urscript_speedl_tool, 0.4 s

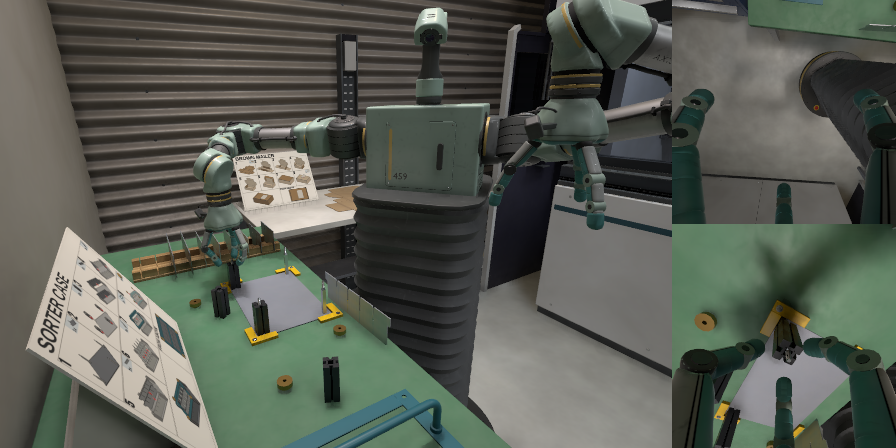R -287 382 882, 5 100 1, 88 -5 48, 45, tips 0 -30 146, 27 15 146, -27 15 146. L 325 152 531, 0 100 0, -90 0 44, 142, tips 0 82 147, 71 -41 147, -71 -41 147. Base. Camera 472, -1 32 95, 100 3 0

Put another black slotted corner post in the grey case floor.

speedl(in_tool([-0.203, 0.027, -0.040, 0.02, 0.01, 0.20]), a=5) # right
rq_move(174) # right
set_thumb([0.000, 0.000, 0.000]) # right
set_index([0.000, 0.000, 0.000]) # right
set_middle([0.000, 0.000, 0.000]) # right
speedl(in_tool([0.001, 0.000, 0.000, 0.00, 0.00, 0.00]), a=5) # left
rq_move(0) # left
set_thumb([0.000, 0.000, 0.000]) # left
set_index([0.000, 0.000, 0.000]) # left
set_middle([0.000, 0.000, 0.000]) # left
set_base([0.000, 0.000, 0.000])
